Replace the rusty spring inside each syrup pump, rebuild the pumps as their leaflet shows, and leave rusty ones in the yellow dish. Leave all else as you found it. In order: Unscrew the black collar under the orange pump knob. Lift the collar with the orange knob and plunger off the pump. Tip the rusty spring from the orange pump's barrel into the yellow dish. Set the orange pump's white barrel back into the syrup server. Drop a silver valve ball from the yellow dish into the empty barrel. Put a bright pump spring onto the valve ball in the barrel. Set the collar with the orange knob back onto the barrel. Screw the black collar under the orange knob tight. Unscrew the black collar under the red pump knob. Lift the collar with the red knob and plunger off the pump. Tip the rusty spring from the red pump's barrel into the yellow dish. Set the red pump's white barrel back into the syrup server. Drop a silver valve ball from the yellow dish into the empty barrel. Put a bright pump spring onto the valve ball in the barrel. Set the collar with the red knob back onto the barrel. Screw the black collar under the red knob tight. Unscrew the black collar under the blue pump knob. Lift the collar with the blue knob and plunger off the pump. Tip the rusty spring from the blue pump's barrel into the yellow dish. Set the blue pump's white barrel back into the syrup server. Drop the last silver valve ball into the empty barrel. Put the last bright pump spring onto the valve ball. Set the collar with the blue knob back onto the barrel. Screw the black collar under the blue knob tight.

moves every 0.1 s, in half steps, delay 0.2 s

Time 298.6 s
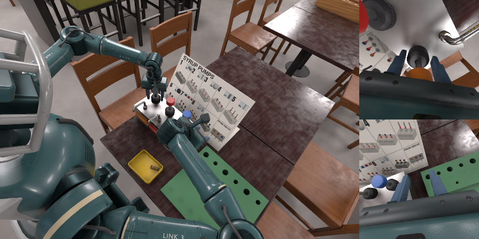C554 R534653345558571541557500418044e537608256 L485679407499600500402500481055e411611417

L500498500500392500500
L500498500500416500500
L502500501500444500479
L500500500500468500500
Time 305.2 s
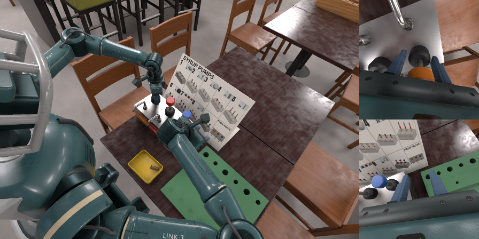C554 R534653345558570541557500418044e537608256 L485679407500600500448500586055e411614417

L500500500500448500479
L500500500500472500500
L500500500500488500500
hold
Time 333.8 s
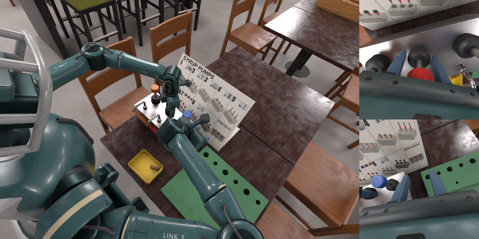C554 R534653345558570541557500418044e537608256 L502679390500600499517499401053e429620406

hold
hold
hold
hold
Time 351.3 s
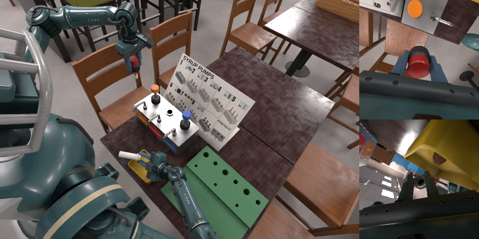C554 R471700340427543553475556421024e531646245 L463639416500600499437499422044e389598420

R498502499457526523500
R498502499460524527500
R498500499462522530500
R501498498466520532500
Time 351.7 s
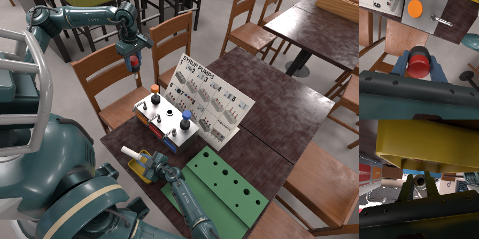C554 R471702340430548553452522415024e533642247 L463639416500600499437499422044e389598420

R499496497470516532500
R499496497474514534500
R498498499477512531500
R500498500484508523500
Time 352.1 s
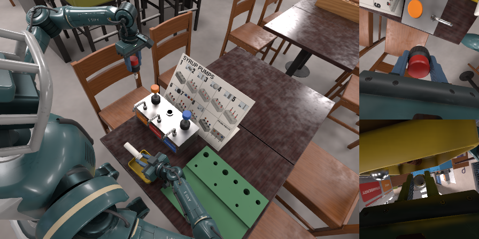C554 R471701339426544551439489422024e533643247 L463639416500600499437499422044e389598420

R500498500490506515500
hold
R498498499499500502500
hold
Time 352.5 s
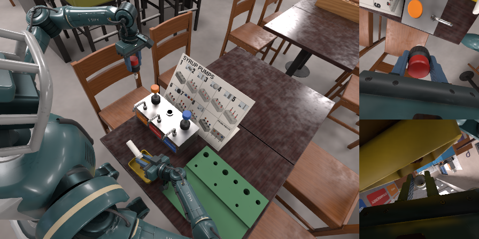C554 R471701339423538551438471428024e532644247 L463639416500600499437499422044e389598420

hold
hold
hold
hold
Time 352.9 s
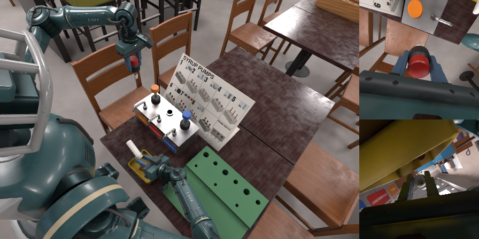C554 R470701339423538551438471427024e532644247 L463639416500600499437499422044e389598420

R500500500504498496500e504492504
R502500501509496487500e504488504
R502498501518490473500
R502498501528484463500
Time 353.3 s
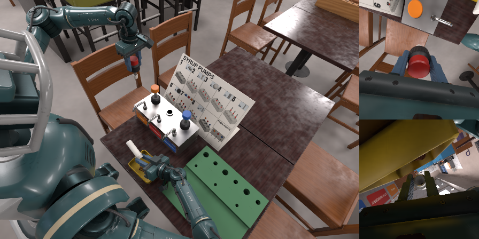C554 R470701339424540551438476425024e533643248 L463639416500600499437499422044e389598420

R502496501540478455500
R504490502547470452500
R504482502549462451500
R502474501550454454500
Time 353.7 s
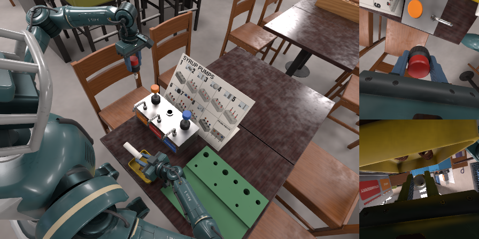C554 R471700339429549551449516415024e533641247 L463639416500600499437499422044e389598420

R500470500555448458500e503494504
R500466500557442464500e504498506
R497458501559438467500e503502508
R496452500560436470500e503502513
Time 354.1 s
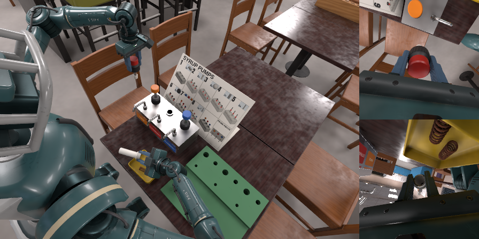C554 R471693340427552545494560420024e534639248 L463639416500600499437499422044e389598420

R496448498560436474500e503502520
R496446498557438480500e504502522
R496438498549450478500e506490514
R498428499539466472500e509472505
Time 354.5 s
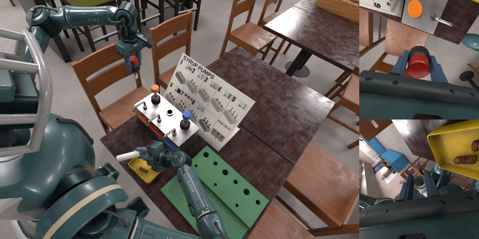C554 R470682339419550531537584461024e535640251 L463639416500600499437499422044e389598420

R500406500533484461500e509448496
R504390504531496453500e510430489
R512386517531508448500e507422499
R523396534527518446500
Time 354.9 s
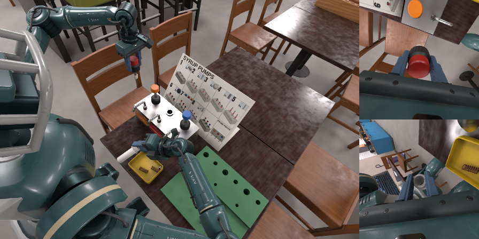C554 R470663339430563533564576490024e537629251 L463639416500600499437499422044e389598420

R538420557524532449500
R552444578520544452500
R562468594514554455500
R567482603507560459500
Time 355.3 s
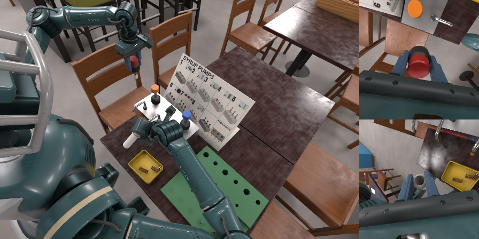C554 R478645351467576557586548485024e538615258 L463638416500600499437499422044e389598420

R570490605503564459500
R571492603500564460500
R565494598495560462500e453446638
R559498591491556464500
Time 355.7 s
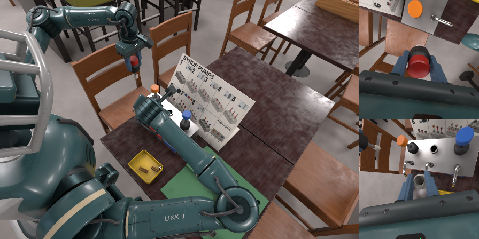C554 R492642373518576562582523448024e535604284 L463639416500600499437499422044e389598420

R550514574490548470500
R539536556491538478500
R525558535493524487500
R511570519495512493500
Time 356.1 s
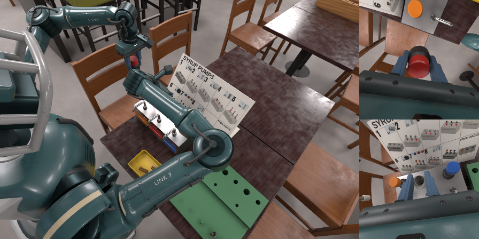C554 R503644389554571546562504422024e523598307 L463639416500600499437499422044e389598420

R504560506
R502540501
R501520498
hold
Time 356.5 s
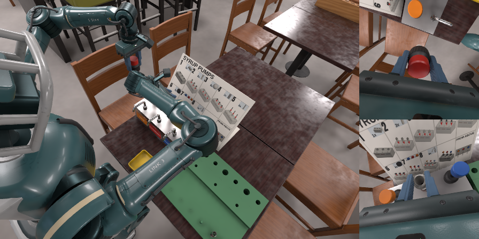C554 R504654392558570541558500418024e521603313 L463639416500600499437499422044e389598420

hold
hold
R500506500
R500514500
R500520500
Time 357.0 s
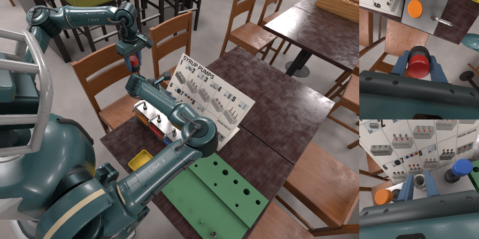C554 R504656392558570541558500418024e521604313 L463639416500600499437499422044e389598420

R500520500
R500520500
R500516500
hold
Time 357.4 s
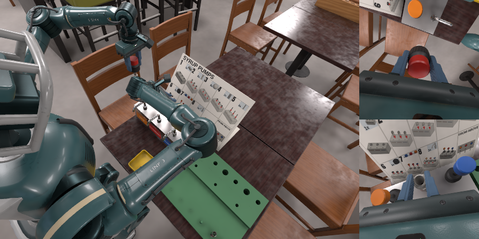C554 R504660392558570541558500418024e521606313 L463639416500600499437499422044e389598420

R499502502
hold
hold
R500512500
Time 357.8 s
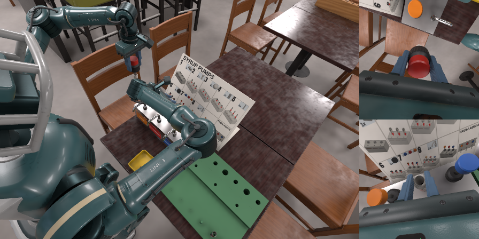C554 R504662392558570541558500418024e521606314 L463639416500600499437499422044e389598420

R500528500
R500550500
R502562501
R500556500
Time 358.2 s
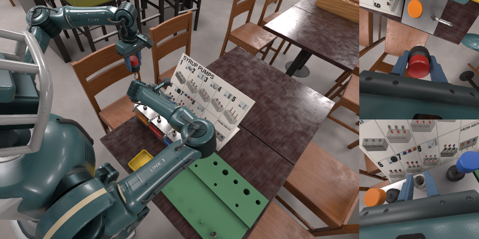C554 R504666392558570541558500418024e521609314 L463639416500600499437499422044e389598420

R500542500
R500528500
R500520500
R498512499
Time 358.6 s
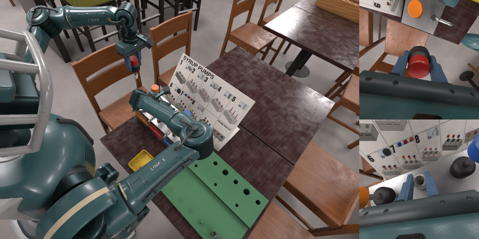C554 R504677392558570541558500418024e520615316 L463639416500600499437499422044e389598420

R498504499500500500520
hold
hold
R500500500
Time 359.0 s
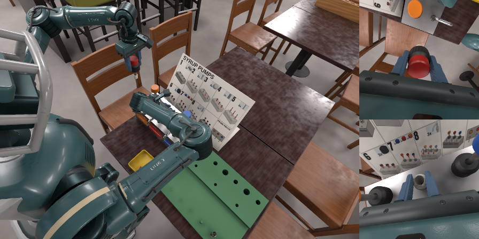C554 R504679392558570541558500418035e520615316 L463639416500600499437499422044e389598420

hold
hold
R500488500
R500470500
R500442500
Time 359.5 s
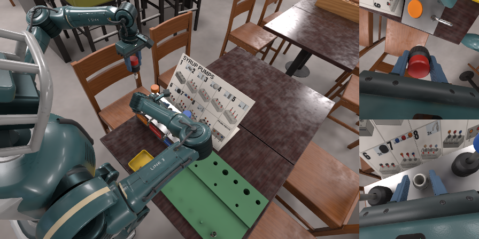C554 R504679392558570541558500418044e520615316 L463639416500600499437499422044e389598420

R498424495499500502486
R493420483496498507500
R486432466492496512500
R475460438484494519500
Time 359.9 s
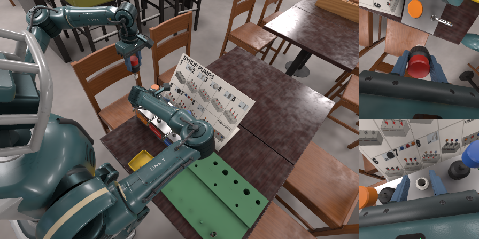C554 R503664390556572541558500419035e522607313 L463639416500600499437499422044e389598420

R463488414477492529500
R458504396471488535500
R456508388470488537500
R454510383468488537500
